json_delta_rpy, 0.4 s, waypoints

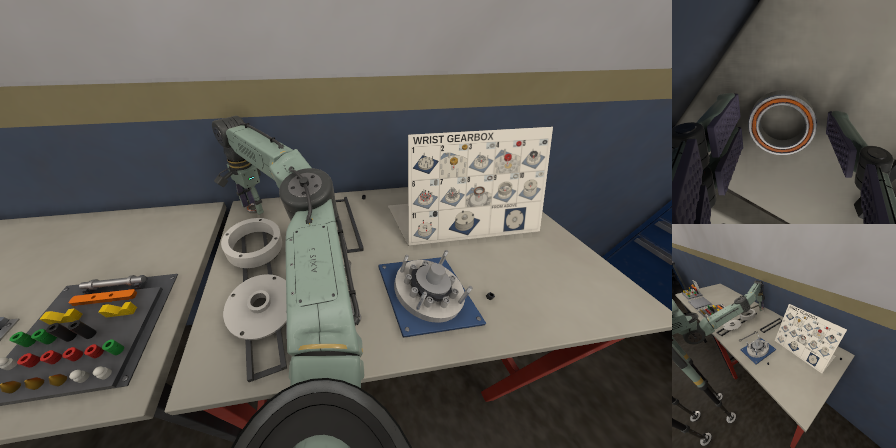R 887 180 19, 0 0 -100, -77 -63 0, 62. Base. Head -8 42. Camera 239 -12 487, 73 -10 -67, -14 -99 0

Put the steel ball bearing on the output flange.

{"arm": {"position": {"x": -0.6, "y": 0.2, "z": -0.1}, "grip": 0.30}}
